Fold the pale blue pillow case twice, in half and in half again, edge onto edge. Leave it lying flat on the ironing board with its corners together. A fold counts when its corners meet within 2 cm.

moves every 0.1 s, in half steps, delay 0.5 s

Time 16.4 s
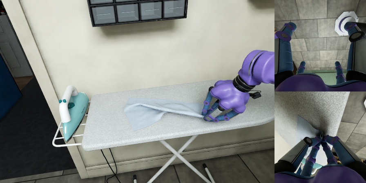C531 R565609377468590529440504420004t500491679i514504679m502514680r490500683 L451566225500600500565500576195t500610679i610500679m500390679r390500679

R500502500i509500502m500502500
Ri509500502
Ri509500502
Ri510500503
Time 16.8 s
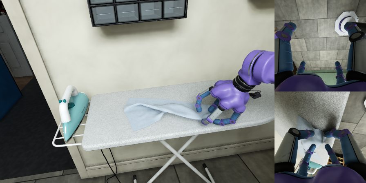C531 R565608377467590529440504420071t500455679i540500677m500545679r455500679 L451566225500600500565500576195t500610679i610500679m500390679r390500679

Ri511500503
Ri511500503
Ri512500503
Ri513500503
hold
Ri513500504
R500504500i514500504
R500500500
R501496498i514500504
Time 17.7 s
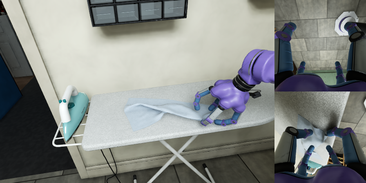C531 R565608377468590529440504420075t500453679i544500678m500547679r453500679 L451566225500600500565500576195t500610679i610500679m500390679r390500679

R503490499
R502484501
R500474500
R500464500i498500499
R482456505498498504500i491500498
R451448514494496508500i490500497
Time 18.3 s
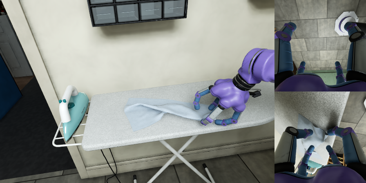C531 R564607377468590529440504420075t500453679i549500680m500547679r453500679 L451566225500600500565500576195t500610679i610500679m500390679r390500679

R424452519491494509500i492500498
R412464522487494509500
R407480522486496506500
R403492522487496505500
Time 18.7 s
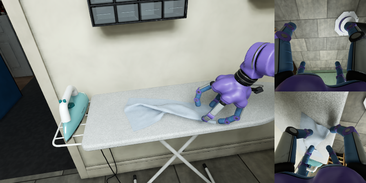C531 R564601377467590529440504420075t500453679i556500681m500547679r453500679 L451566225500600500565500576195t500610679i610500679m500390679r390500679

R399498520488496503500
R399500520488498501500
R401502521489498499500
R399502520491500496500
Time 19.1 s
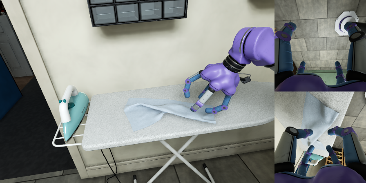C531 R549592381461590520443493418075t500453679i547500679m500547679r453500679 L452566225500600500565501576195t500610679i610500679m500390679r390500679

R401500521492500494500
R401496521494502495500
R402494524494502495500
R400492523495502493500
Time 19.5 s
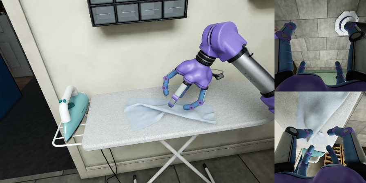C531 R527591385459591509446484417075t500453679i547500679m500547679r453500679 L451566225500600499565501576195t500610679i610500679m500390679r390500679

R400490523495504491500
R405488521497506492500
R411486519499506493500
R417486520499506493500
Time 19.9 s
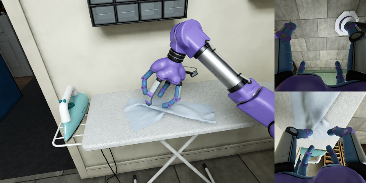C531 R509591389462593503446481418075t500453679i547500679m500547679r453500679 L451566225500600499565501576195t500610679i610500679m500390679r390500679

R435488515
R469496509
hold
R502504505502502501500
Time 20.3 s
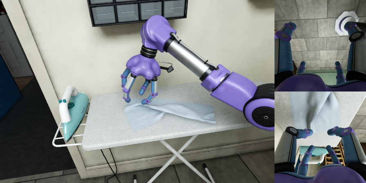C531 R486588393469595498443480420075t500453679i547500679m500547679r453500679 L451566225500600500565501576195t500610679i610500679m500390679r390500679

R501502503
R502504501
R503524504
R502548505501502498500
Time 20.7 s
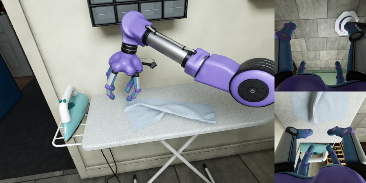C531 R475586395472596498441481421075t500453679i547500679m500547679r453500679 L451566225500600500565500576195t500610679i610500679m500390679r390500679

R503562504
R501560503
R503560504
R503560504502502501500
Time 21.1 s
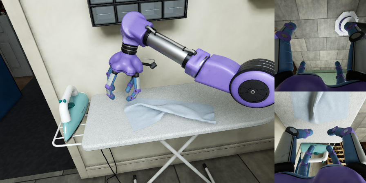C531 R475587395472596499441481421075t500453679i547500679m500547679r453500679 L451566225500600500565500576195t500610679i610500679m500390679r390500679

R501548503
R499534502
R500524500
R502518501
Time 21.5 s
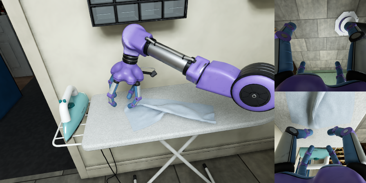C531 R475599396472596499440482422075t500453679i547500679m500547679r453500679 L451566225500600500565500576195t500610679i610500679m500390679r390500679

hold
R500508500
hold
Ri501499501
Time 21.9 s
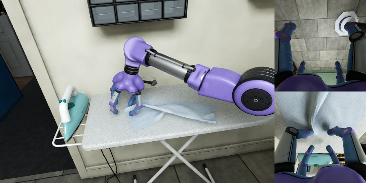C531 R475609397472596500440482422075t500453679i547500679m500547679r453500679 L451566225500600500565500576195t500610679i610500679m500390679r390500679

hold
Rt500505500i497499501m500495500r505500500
R503508499500498500500
Rt500505500i496499501m500495500r505500500
R504508502499498502500t500505500i496499501m500495500r505500500
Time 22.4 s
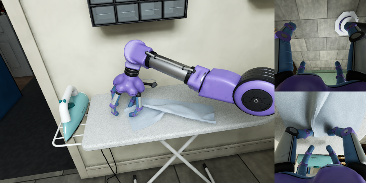C531 R476610397473596500440483422074t500453679i546501678m500547679r453500679 L452566225500600500565500576195t500610679i610500679m500390679r390500679

R504508502t500505500i496499501m500495500r505500500
R504508502t500505500i496499500m500495500r505500500
R504508500t500505500i496498500m500495500r505500500
R504510500t500505500i496498500m500495500r505500500
Rt500504500i496498501m500495500r505500500
